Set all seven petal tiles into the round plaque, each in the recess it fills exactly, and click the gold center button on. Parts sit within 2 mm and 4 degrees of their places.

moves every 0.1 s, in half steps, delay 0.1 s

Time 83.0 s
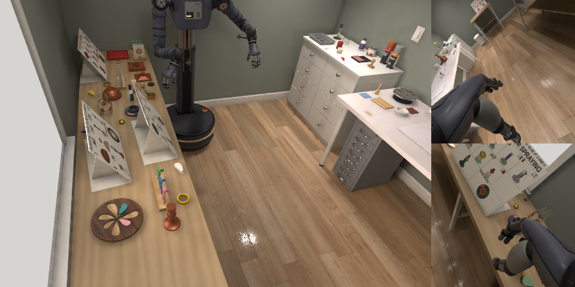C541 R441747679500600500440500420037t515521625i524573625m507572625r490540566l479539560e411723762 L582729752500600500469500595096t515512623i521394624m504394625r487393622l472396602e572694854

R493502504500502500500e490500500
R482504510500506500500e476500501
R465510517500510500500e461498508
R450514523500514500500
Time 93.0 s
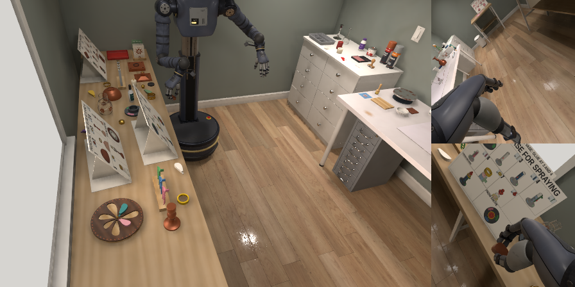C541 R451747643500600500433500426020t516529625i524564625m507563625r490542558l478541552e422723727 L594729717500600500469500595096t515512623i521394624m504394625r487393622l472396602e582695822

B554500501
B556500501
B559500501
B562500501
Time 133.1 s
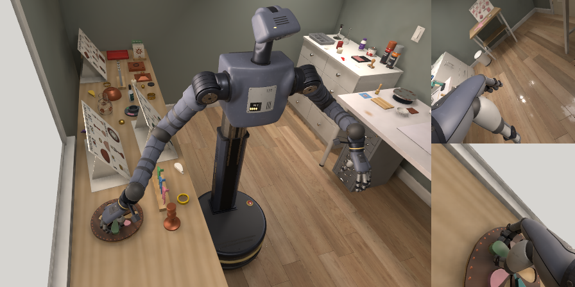C541 R414771419498600507408500462026t515526624i524568625m507567625r490542557l479541552e453710505 L669729467500600500471500596096t515512623i521394624m504394625r487393622l472396602e661695570

R498506498
R498506498
R500506498
hold
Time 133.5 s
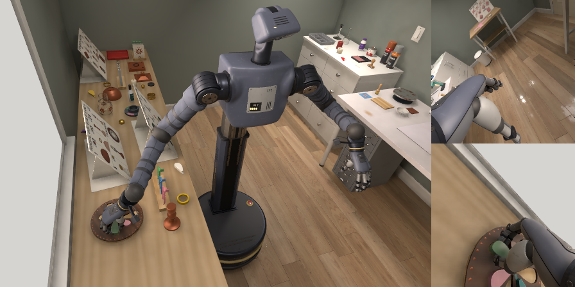C541 R414772419498600508408501462026t515526624i524568625m507567625r490542557l479541552e453710504 L669729467500600500471500596096t515512623i521394624m504394625r487393622l472396602e661695570

hold
hold
R500502500
Rt499508498i500497500
R500502500498500500500
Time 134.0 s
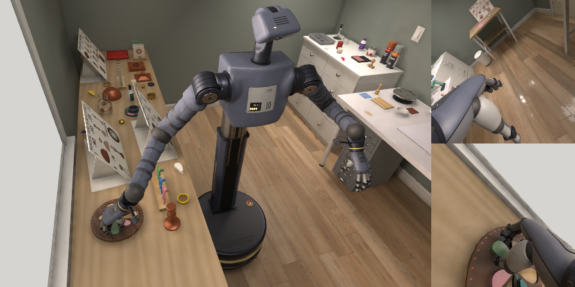C541 R414773419498600508408501462026t515526624i524568625m507567625r490542557l479541552e453710503 L669729467500600500471500596096t515512623i521394624m504394625r487393622l472396602e661695570

R500502500496500499500
R500502500494500499500
R500502500494500499500
R500502502494500499500
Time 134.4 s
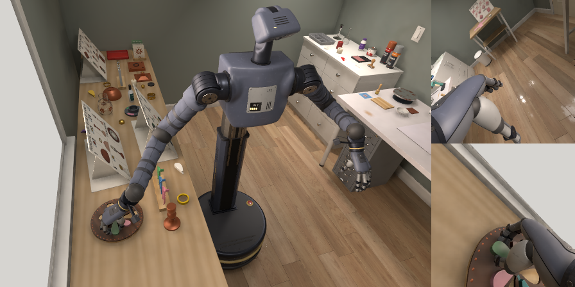C541 R414774419498600504408500462026t514526624i524567626m507567625r490542557l479541552e454710504 L669729467500600500471500596096t515512623i521394624m504394625r487393622l472396602e661695570

R498502502494500499500
R498500502t502508499
hold
hold
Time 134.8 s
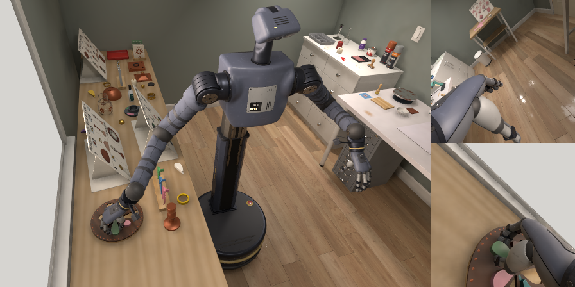C541 R414774419499600501408499461026t514526624i524567626m507567625r490542557l479541552e454711506 L670729467500600500471500596096t515512623i521394624m504394625r487393622l472396602e661695570

hold
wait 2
R500500500500502500500
R500500500502504498500
hold
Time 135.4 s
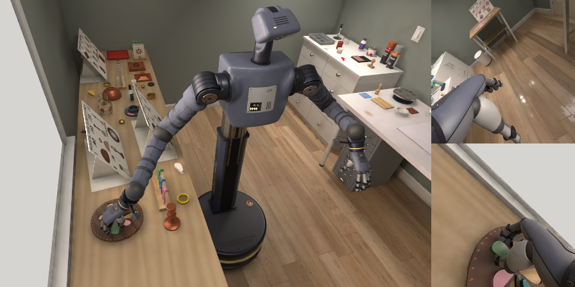C541 R414774419499600501407499462026t515526625i524568626m507567625r490542557l479541552e455711506 L670729467500600500471500596096t515512623i521394624m504394625r487393622l472396602e661695570

hold
hold
R500498500498500500500
R500498500496500501500
